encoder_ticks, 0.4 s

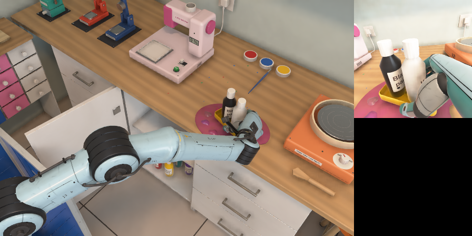R joints -63 27 35 60 -99 -43 121, 457 839 395, -62 29 -73, 24 96 17, 65, tips 19 12 148, 25 91 149, 4 97 149, -15 95 144, -33 94 130. Camera 802 67 1365, -41 50 -76, 77 63 0
1331,2358,2448,2731,925,1553,3423,65,19,12,148,25,91,149,4,97,149,-15,95,144,-33,94,130

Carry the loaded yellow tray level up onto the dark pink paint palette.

1331,2363,2452,2730,933,1554,3413,50,19,52,140,25,75,146,5,81,146,-14,89,144,-33,91,130
